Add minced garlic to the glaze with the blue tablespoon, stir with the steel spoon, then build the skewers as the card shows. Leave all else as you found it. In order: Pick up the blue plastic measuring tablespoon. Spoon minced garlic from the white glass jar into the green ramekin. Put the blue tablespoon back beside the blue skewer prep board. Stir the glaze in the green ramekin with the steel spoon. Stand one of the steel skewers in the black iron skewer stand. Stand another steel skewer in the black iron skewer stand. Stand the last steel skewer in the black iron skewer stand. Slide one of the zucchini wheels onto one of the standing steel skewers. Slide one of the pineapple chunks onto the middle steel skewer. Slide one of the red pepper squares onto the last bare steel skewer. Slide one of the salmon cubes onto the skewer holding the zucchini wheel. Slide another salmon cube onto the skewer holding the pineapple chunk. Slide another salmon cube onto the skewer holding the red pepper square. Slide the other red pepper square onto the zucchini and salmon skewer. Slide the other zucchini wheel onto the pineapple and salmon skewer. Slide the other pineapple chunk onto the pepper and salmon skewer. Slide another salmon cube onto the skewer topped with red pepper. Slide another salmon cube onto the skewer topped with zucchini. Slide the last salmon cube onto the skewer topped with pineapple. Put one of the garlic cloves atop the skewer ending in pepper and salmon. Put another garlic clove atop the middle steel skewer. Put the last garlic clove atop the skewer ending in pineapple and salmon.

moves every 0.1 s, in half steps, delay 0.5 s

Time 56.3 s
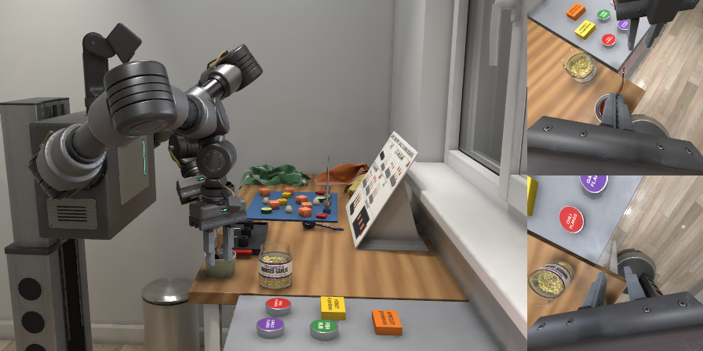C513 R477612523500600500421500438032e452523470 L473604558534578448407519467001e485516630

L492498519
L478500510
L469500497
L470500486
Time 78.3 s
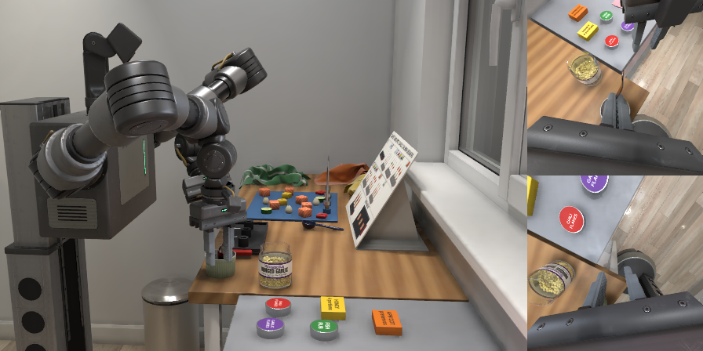C513 R477612523500600500421500438032e452523470 L476604559533578448407519468002e488517634

hold
hold
hold
hold
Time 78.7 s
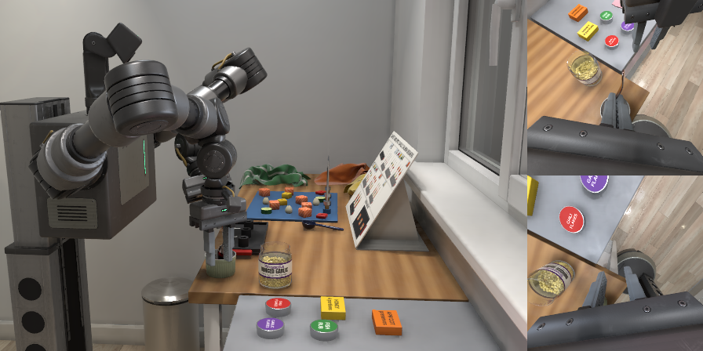C513 R477612523500600500421500438032e452523470 L476604559533578448407519468002e488517634

hold
hold
hold
hold
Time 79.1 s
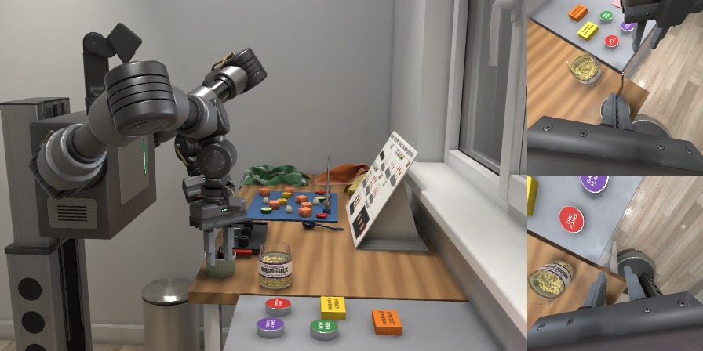C513 R477612523500600500421500438032e452523470 L476604559533578448407519468002e488517634

hold
hold
hold
hold
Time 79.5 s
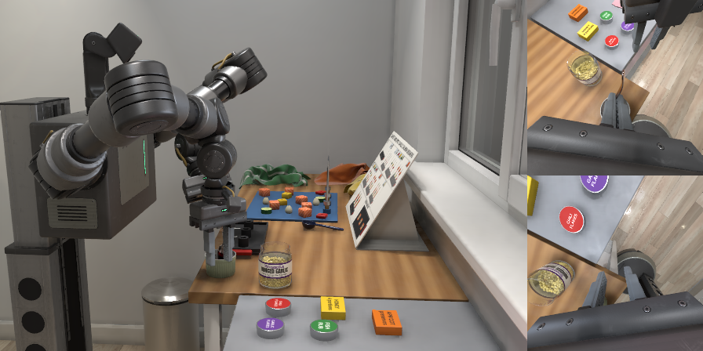C513 R477612523500600500421500438032e452523470 L476604559533578448407519468002e488517634

hold
hold
hold
hold
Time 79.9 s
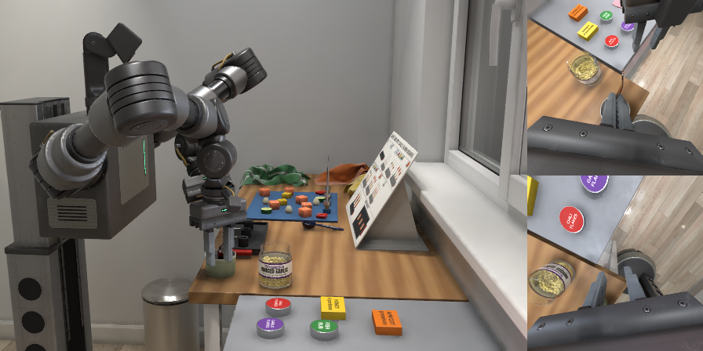C513 R477612523500600500421500438032e452523470 L476604559533578448407519468002e488517634

hold
hold
hold
hold
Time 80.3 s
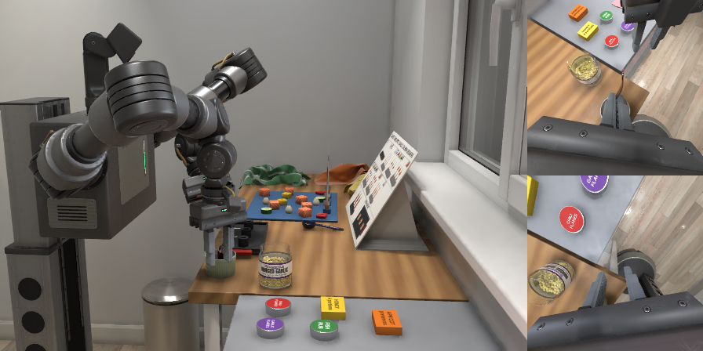C513 R477612523500600500421500438032e452523470 L476604559533578448407519468002e488517634

hold
hold
hold
hold
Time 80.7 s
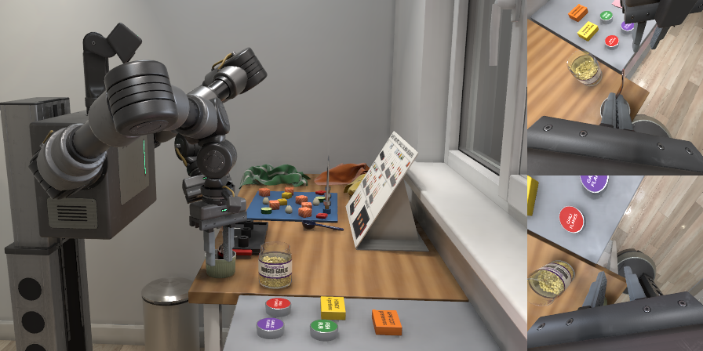C513 R477612523500600500421500438032e452523470 L476604559533578448407519468002e488517634

hold
hold
hold
hold
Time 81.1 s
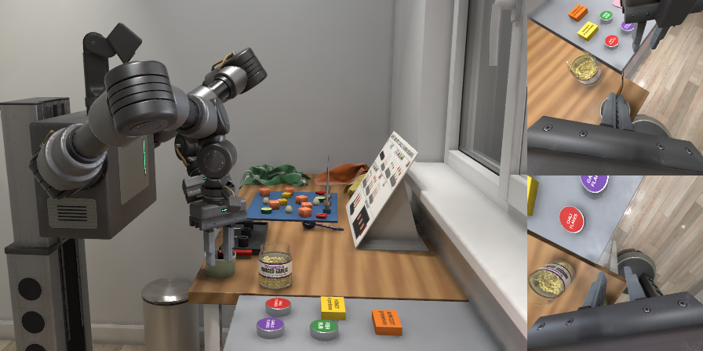C513 R477612523500600500421500438032e452523470 L476604559533578448407519468002e488517634

hold
L498472499
L498446499
L499432502
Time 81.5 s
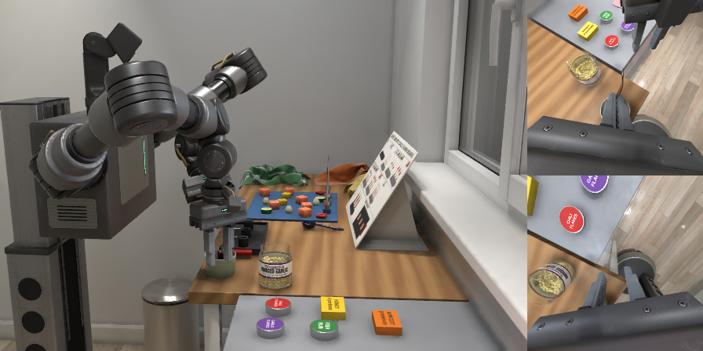C513 R477612523500600500421500438032e452523470 L476604559533578448407519468002e488517634

L502436504499498502500
L516448508494486516500
L534470515487474534500e523508572
L550496524480462551500e548544589
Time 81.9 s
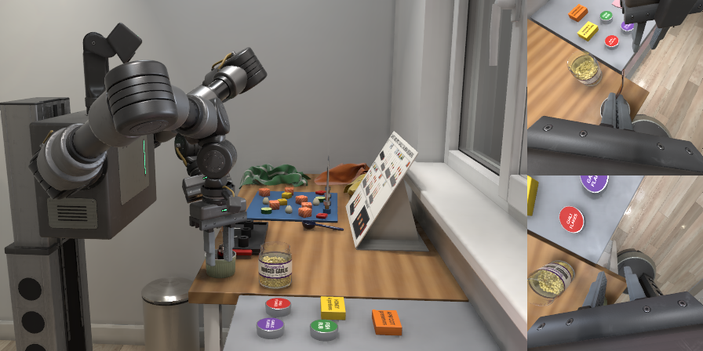C513 R477612523500600500421500438032e452523470 L476600559533578448407518468002e486513636

L559514529478454560500
L562524531479450566500
L562526531482448566500
L562524531486448567500
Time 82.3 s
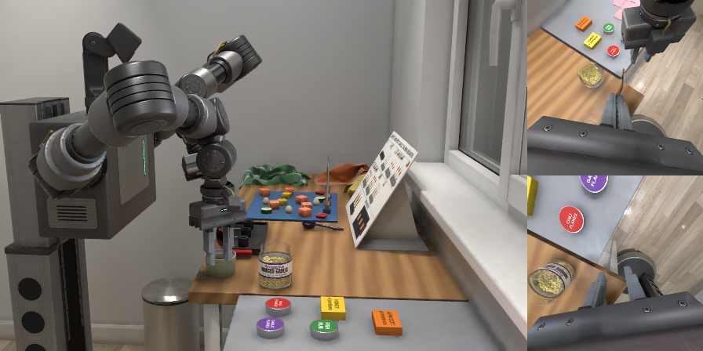C513 R476612523500600500421500438032e452523470 L477588560531579448408511462002e487510646

L561524530490450568500
L561524530495450569500
L562524531498450568500
L562522531502450569500
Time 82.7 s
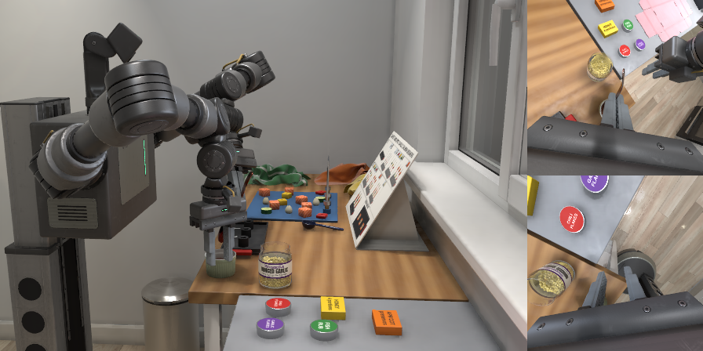C513 R477612523500600500421500438032e452523470 L488591565516581444426473439002e495521661

L562522531505450569500
L561524530509452570500
L561526530513454571500
L557528529517454569500
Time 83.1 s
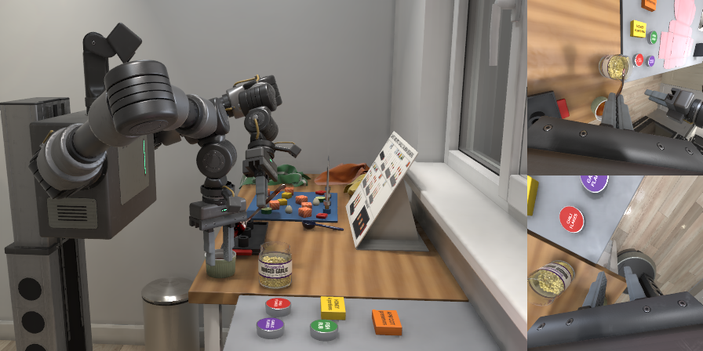C513 R477612523500600500421500438032e452523470 L502596573495580440481441422002e502540677

L553536527520454569500
L543546523525456570500
L537556521527460570500
L533564517533462569500e503516393
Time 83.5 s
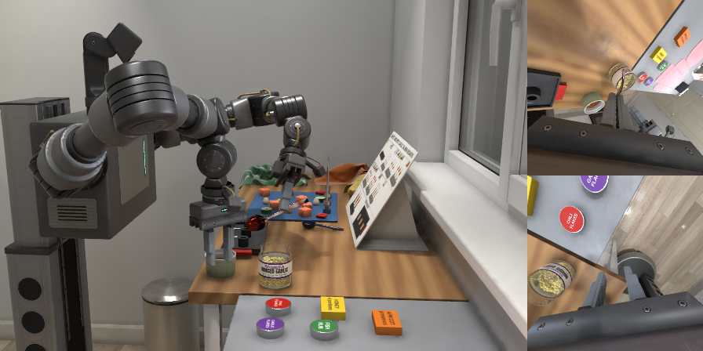C513 R477612523500600500421500438032e452523470 L515601579477575439538449423002e503550678

L530566514531464565500
L524562509524472546500
L513564506515482528500
L505556504507492514500
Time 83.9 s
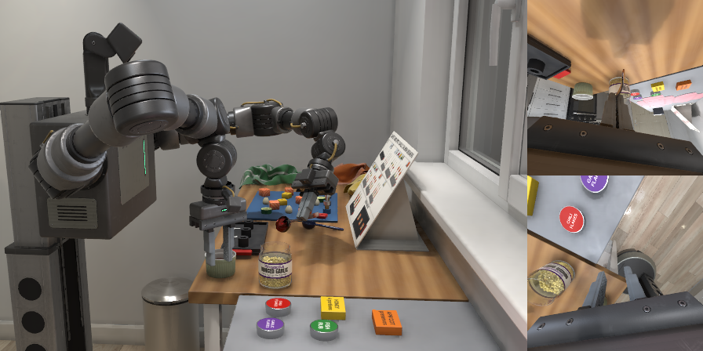C513 R477612523500600500421500438032e452523471 L526609585459568440577491437002e505556667

L500544503
L502522501
L500508500
hold
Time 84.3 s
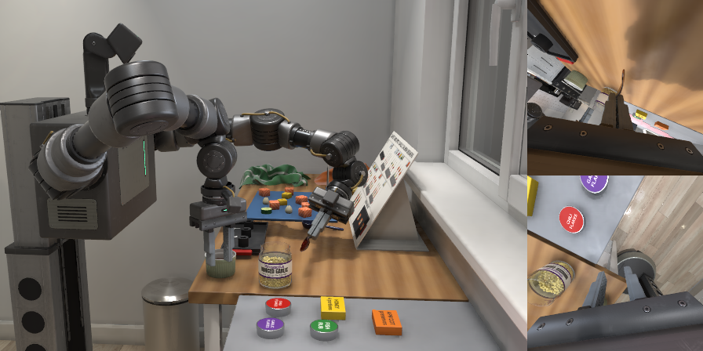C513 R477612523500600500421500438032e452523471 L531623587446560441584535459002e504563648

hold
L500500500500500500517
hold
hold
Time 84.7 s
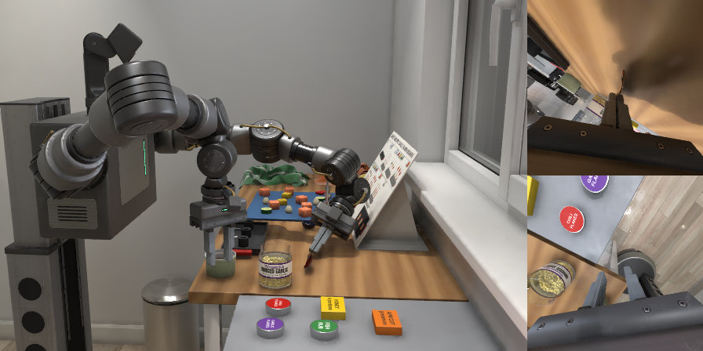C513 R477612523500600500421500438032e452523471 L532630588445559441584539461002e504567646

hold
L500494503
L515468510501502498500
L526442522504504495500
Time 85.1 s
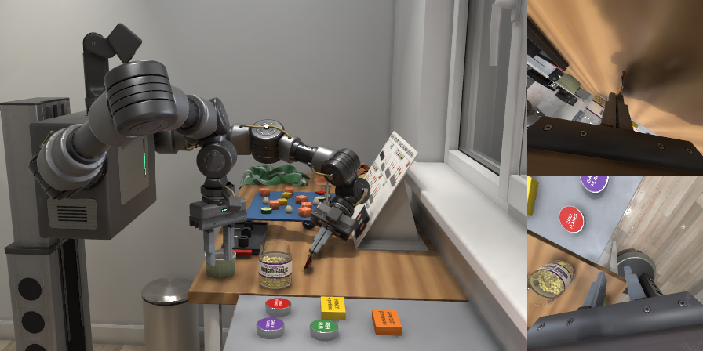C513 R477612523500600500421500438032e452523470 L532630588445559441584539461007e504567646

L519442549507510485500
L503456578512518476500
L493468593516522472500
L490474596517522470500
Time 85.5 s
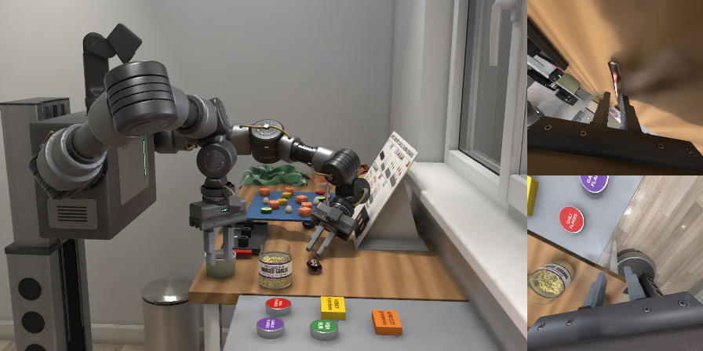C513 R477612523500600500421500438032e451523470 L532630588445559441584539461019e504566646

L488482595517522470500
L489484598517524470500
L490488599517524470500
L490490599516522469500
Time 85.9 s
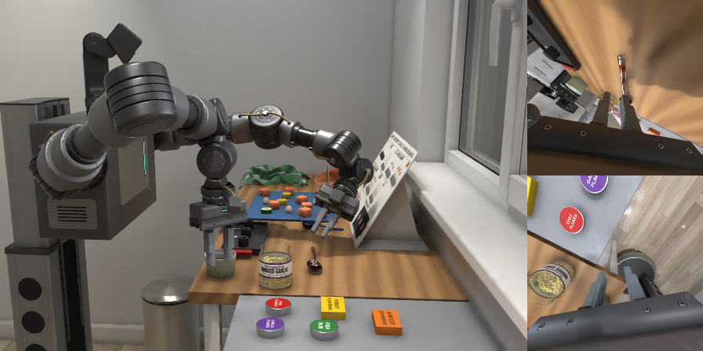C513 R477612523500600500421500438032e451523470 L535619599448569450584531456019e504551655

L490494599517522470500
L490494599517522470500
L493492599517522470500
L493492596517522470500
